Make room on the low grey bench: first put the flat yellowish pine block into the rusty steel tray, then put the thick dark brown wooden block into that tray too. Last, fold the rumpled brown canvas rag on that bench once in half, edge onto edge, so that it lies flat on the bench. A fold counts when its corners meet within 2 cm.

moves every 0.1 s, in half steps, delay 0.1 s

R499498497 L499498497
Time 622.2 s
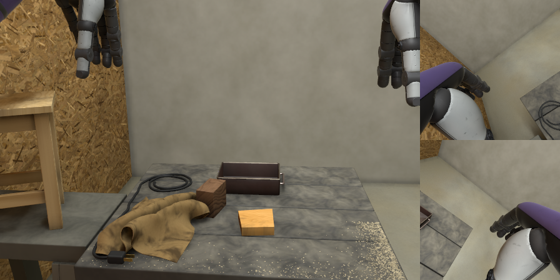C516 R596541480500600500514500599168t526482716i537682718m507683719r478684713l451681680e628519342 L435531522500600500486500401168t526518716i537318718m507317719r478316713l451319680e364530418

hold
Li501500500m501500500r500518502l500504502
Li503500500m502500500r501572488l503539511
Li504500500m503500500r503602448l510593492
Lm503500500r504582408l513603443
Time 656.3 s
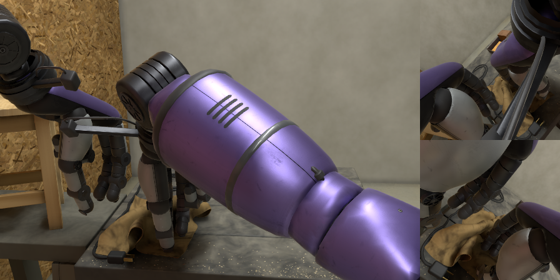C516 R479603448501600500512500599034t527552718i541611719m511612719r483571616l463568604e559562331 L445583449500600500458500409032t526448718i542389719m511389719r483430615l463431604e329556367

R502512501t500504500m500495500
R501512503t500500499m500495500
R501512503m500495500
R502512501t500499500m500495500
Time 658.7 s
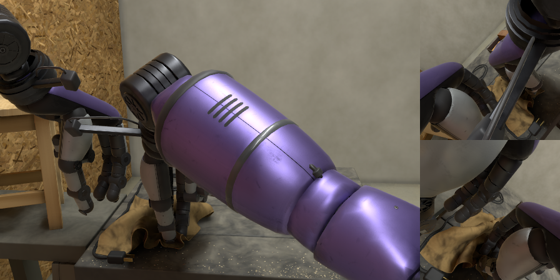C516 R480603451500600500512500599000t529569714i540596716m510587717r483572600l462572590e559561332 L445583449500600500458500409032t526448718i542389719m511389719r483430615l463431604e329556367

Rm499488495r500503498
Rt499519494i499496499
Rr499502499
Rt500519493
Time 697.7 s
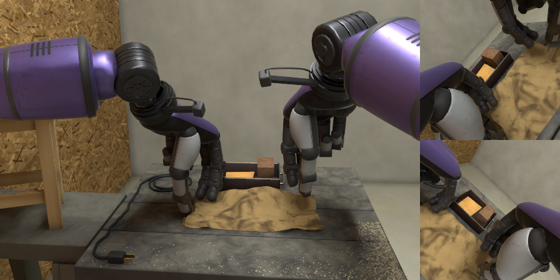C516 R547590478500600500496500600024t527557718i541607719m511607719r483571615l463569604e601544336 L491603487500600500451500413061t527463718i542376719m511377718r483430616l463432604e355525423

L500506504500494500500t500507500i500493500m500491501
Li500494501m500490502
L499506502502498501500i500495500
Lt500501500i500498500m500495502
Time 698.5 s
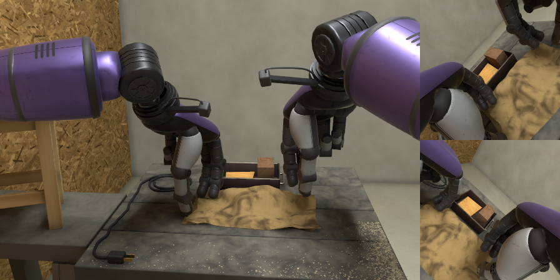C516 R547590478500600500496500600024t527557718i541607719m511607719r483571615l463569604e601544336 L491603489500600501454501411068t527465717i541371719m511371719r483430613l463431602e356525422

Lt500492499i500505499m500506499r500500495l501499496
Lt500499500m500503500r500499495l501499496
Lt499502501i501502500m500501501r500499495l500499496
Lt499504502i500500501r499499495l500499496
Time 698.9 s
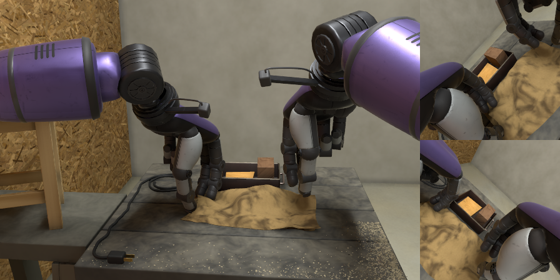C516 R547590478500600500496500600024t527557718i541607719m511607719r483571615l463569604e601544336 L491603489500600501454501411046t527451715i541378718m511379717r483429607l463430596e356525422

L497494497t499505502i500500501r499499496l500499496e508492508
L498482495m500500501r499498498l500500499e505488509
L498466495t500502500i500502500m500501501r500498502l501501502e504488511
R501496498 L497452492t500503500i501500500m500499501r500501509l501502508e503486512
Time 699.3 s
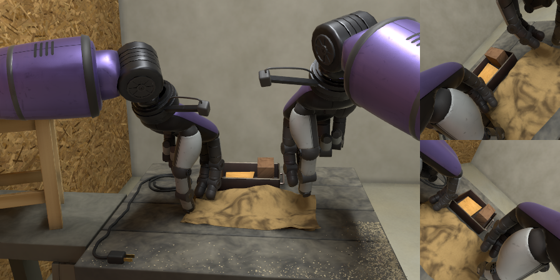C516 R548590478500600500496500600024t527557718i541607719m511607719r483571615l463569604e601544336 L491602488500600501454501411051t526455717i541378719m511378718r483428602l462429592e356524423

R507484494 L493444486497498501500t500511500i501491500m500491500e498484514
R517466492500502500500 L488436482i500491500m500491500l500501505e496482515
R526448489500504500500 L482426477499498502500r500500504l500500503e494482515
R532436487 L477420473499496502500r500500504l500500503e491480516
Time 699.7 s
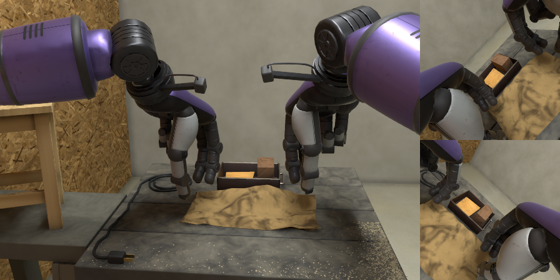C516 R549588477500600500496500600024t527557718i541607719m511607719r483571615l463569604e603543336 L490592486501600501456501410063t526462717i542373719m511373719r483429610l463431600e353522425

R537432485498502499500 L476420470497496503500r500500504l501500503e495478517
R539432486498504499500 L477424473496496505500e501476518
R529450488 L485448480l501501501e508480517
R511478494 L493478491
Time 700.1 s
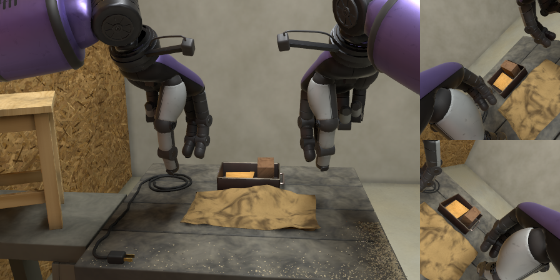C516 R555575475500600501499499600024t527557718i541607719m511607719r483571615l463569604e609539335 L484575481502600502459503409070t526466717i541370719m511370719r483429615l463431603e348519427

L499498497496500505500
hold
Rt500503499i500499500m500499500
R488520508t500505499i500496500m500496500
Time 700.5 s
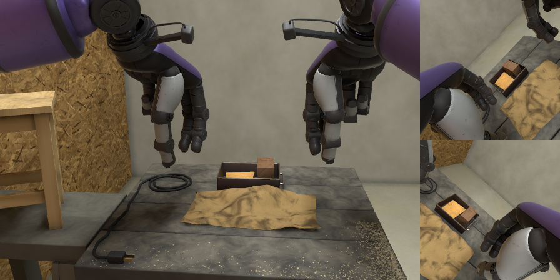C516 R558571474500600500500500600024t527557718i541607719m511607719r483571615l463569604e610538336 L483571479501600501460501409070t526467717i541370719m511370719r483429615l463432604e349518428

R469554522t500504500
R455578529t500501500i500501500m500501500
R454578530t500507498i499498499m500498499r500500497l500500498
R458572528t499500500i500500501m500500501r500499500l500499500
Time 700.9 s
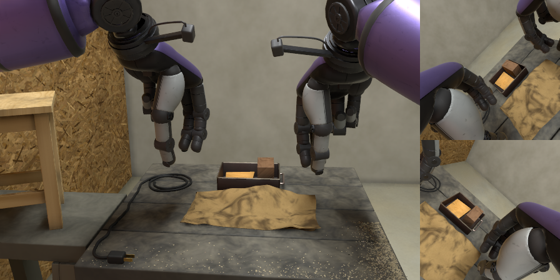C516 R553581478500600498500502600017t527561718i541604719m511604719r483571615l463569604e604541339 L483571479500600500460501409070t526467717i541370719m511370719r483429615l463432604e349517428

R465566522t500506498i500496499m500496499r500500498l500500499
R477558514t501511497i499494498m500494498r500501495l501501496
R486550507t500498501i500499500m500499500r500500501l501500501
R497540501t500499500i500499500m500499500r499500500l501500500
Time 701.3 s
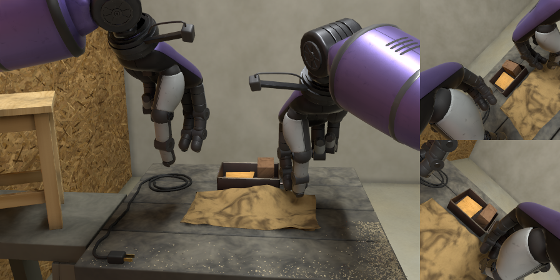C516 R545595483501600497500503600005t527569715i541600718m511601718r483571612l463569602e596545341 L483571479500600500459501409070t526467717i541370719m511370719r483429615l463432604e349517428

R502534496t499491503i501503502m500503502r499500501l500500501
R510520498r500500502l500500502
R517508496
R517502496t500499500i500501500
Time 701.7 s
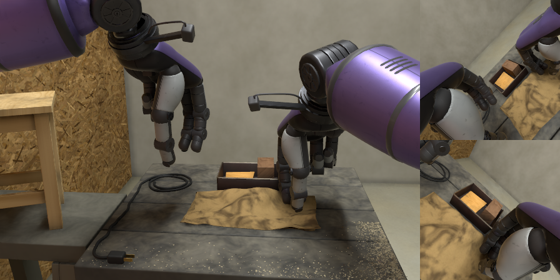C516 R546602484500600499500501600013t526563717i541601719m511602719r482570613l463569603e595547339 L483571479500600500459500409070t526467717i541370719m511370719r483429615l463432604e349517428

hold
hold
Rt500499500
hold
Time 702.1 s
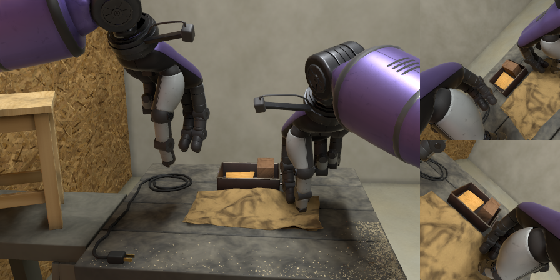C516 R547602484500600500500500600013t526562717i541602719m511602719r483570615l463568604e596546337 L483571479500600500459500409070t526467717i541370719m511370719r483429615l463432604e349517428

R503484497500500500500
R504462495t500497500i500503500m500503500
R510438491t500489500i500511500m500511500
R516426483
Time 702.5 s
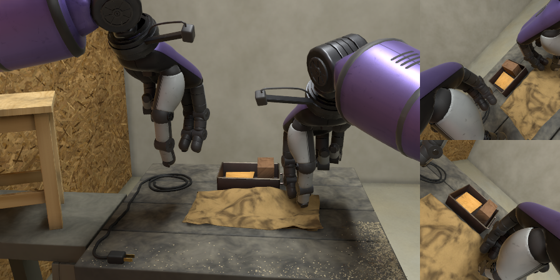C516 R548597483500600501500499600018t526560717i541604719m511604719r483570615l463568605e597546337 L483571479500600500459500409070t526467717i541370719m511370719r483429615l463432604e349517428

R525420476e532474516
R532418470
R536412467
R535414465
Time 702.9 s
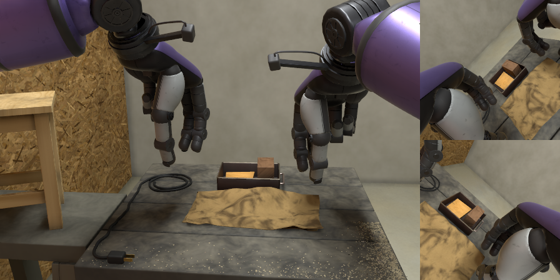C516 R554580478500600502500498600036t526551717i541613719m511613719r483570615l463568605e604542336 L483571479500600500459500409070t526467717i541370719m511370719r483429615l463432604e349517428

R525440476 L499498497500500500500
R511476489
R501498498
hold
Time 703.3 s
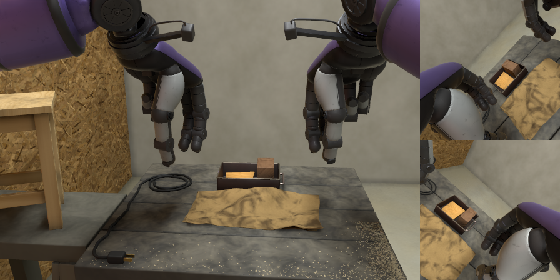C516 R558570474500600501500499600036t526551717i541613719m511613719r483570615l463568605e610538335 L483571479500600500459500409070t526467717i541370719m511370719r483429615l463432604e349517428

hold
hold
hold
hold
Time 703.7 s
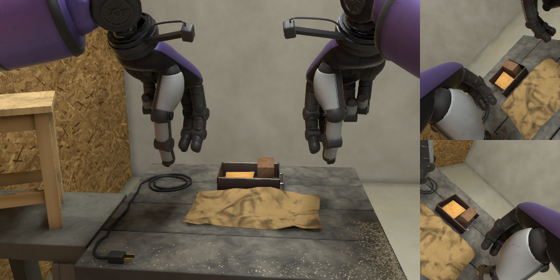C516 R558570474500600500500500600036t526551717i541613719m511613719r483570615l463568605e610537336 L483571479500600500459500409070t526467717i541370719m511370719r483429615l463432604e349517428

hold
hold
hold
hold
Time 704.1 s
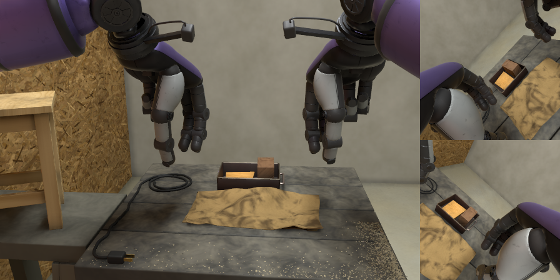C516 R558570474500600500500500600036t526551717i541613719m511613719r483570615l463568605e610537336 L483571479500600500459500409070t526467717i541370719m511370719r483429615l463432604e349517428

hold
hold
hold
hold
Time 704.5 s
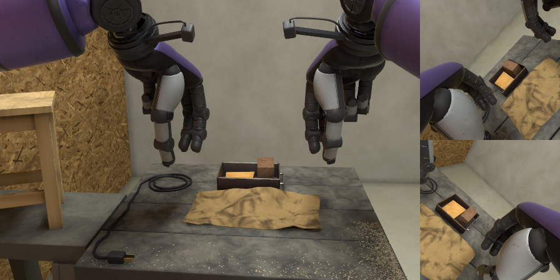C516 R558570474500600500500500600036t526551717i541613719m511613719r483570615l463568605e610537336 L483571479500600500459500409070t526467717i541370719m511370719r483429615l463432604e349517428

done
